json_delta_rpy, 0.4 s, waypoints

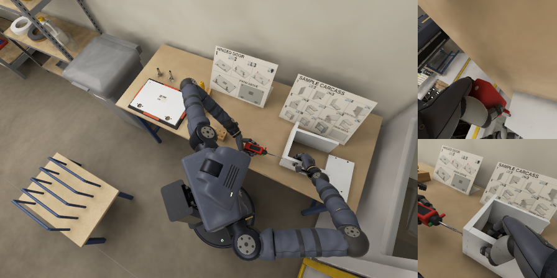R 489 25 113, -26 31 -91, 65 76 8, 9, tips 15 32 124, 20 57 125, 3 55 125, -13 54 121, -28 52 109. L 335 180 95, 71 -71 -2, 55 53 65, 27, tips 39 -27 121, 18 -74 125, 3 -65 123, -12 -65 121, -28 -67 109. Base. Camera 39 -175 1282, 5 41 -91, 92 -37 -11

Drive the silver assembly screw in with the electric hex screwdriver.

{"right": {"position": {"x": -11.3, "y": 5.9, "z": -13.2}, "rotation": {"roll": -0.1, "pitch": 1.2, "yaw": 0.7}, "grip": 0.00, "thumb": {"thumb_x": 7.4, "thumb_y": 46.7, "thumb_z": -27.9}, "index": {"index_x": -0.3, "index_y": -27.2, "index_z": -13.8}, "middle": {"middle_x": 1.6, "middle_y": -13.4, "middle_z": -6.6}, "ring": {"ring_x": 1.1, "ring_y": -6.1, "ring_z": -2.6}, "little": {"little_x": 1.0, "little_y": -1.3, "little_z": -0.5}}, "left": {"position": {"x": 9.6, "y": -9.7, "z": 2.5}, "rotation": {"roll": -0.6, "pitch": -0.6, "yaw": -0.9}, "grip": 0.12, "thumb": {"thumb_x": -15.0, "thumb_y": -41.1, "thumb_z": -19.4}, "index": {"index_x": 2.0, "index_y": 30.9, "index_z": -9.8}, "middle": {"middle_x": 0.7, "middle_y": 8.4, "middle_z": -1.9}, "ring": {"ring_x": 0.0, "ring_y": 0.1, "ring_z": 0.0}, "little": {"little_x": 0.1, "little_y": 0.1, "little_z": 0.0}}, "base": {"forward": 0.1, "left": 0.0, "turn_left": 0.0}}
